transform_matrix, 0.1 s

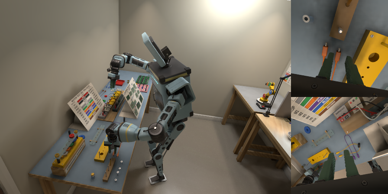R 470 -147 347, 18 20 -96, -67 -69 -27, 21. L 515 307 43, 1 0 -100, 95 -32 1, 27. Base. Camera 570 1153 995, -26 -83 -49, -96 26 8
right matrix: 0.716 -0.674 0.182 0.470 -0.698 -0.687 0.201 -0.147 -0.010 -0.272 -0.962 0.347; gripper: 0.021
left matrix: 0.317 0.948 0.012 0.515 0.948 -0.317 0.002 0.307 0.006 0.011 -1.000 0.043; gripper: 0.027
base: 0.000 0.000 0.000

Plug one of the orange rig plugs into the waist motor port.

left matrix: 0.317 0.948 0.010 0.514 0.948 -0.317 0.011 0.313 0.013 0.006 -1.000 0.022
